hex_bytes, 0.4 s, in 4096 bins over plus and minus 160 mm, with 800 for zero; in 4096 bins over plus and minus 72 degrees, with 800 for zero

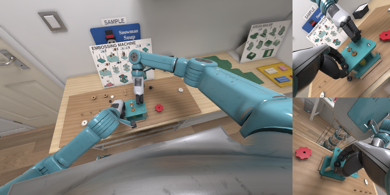R -34 486 301, -1 100 -5, -5 -5 -100, 31, tips 15 24 124, 24 70 126, 6 70 125. L -127 486 208, 0 100 5, 13 5 -99, 32, tips 15 -23 124, 23 -70 125, 6 -70 125. Base. Camera 624, 0 85 53, 100 0 0

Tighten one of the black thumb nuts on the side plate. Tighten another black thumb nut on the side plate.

8007F8832801821516AD88008008008008008008008008007FA80483B7FF7E0515A93800800800800800800800800800800800800
